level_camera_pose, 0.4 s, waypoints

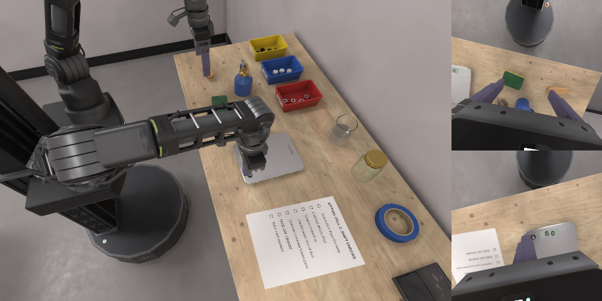R 56 665 347, -1 100 0, -27 0 96, 0. L -91 554 730, 0 100 0, -28 0 96, 110. Camera 1656, -1 84 54, 100 1 0
R514666337499600500473500596000 L477639433500600500472500596110

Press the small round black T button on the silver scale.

R519677342500600500473500596000 L477638432
